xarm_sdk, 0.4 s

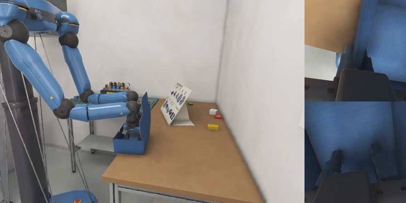R 531 -3 19, -2 24 -97, 100 -7 -4, 57. L 520 131 29, 9 3 -100, -3 -100 -3, 14. Base. Camera 706 -944 507, -8 96 -25, 100 9 3
right.set_servo_cartesian([531.3, -2.6, 18.9, -177.8, -14.0, 85.4])
right.set_gripper_position(512)
left.set_servo_cartesian([520.0, 130.9, 28.6, -178.4, -5.4, -2.1])
left.set_gripper_position(126)
base.move(0.0, 0.0, 0.0)

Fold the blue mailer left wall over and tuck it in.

right.set_servo_cartesian([529.7, -1.5, 13.5, -176.7, -14.0, 85.2])
right.set_gripper_position(510)
left.set_servo_cartesian([520.9, 131.4, 19.1, -178.1, -4.9, -2.1])
left.set_gripper_position(111)
base.move(0.1, 0.0, 0.0)
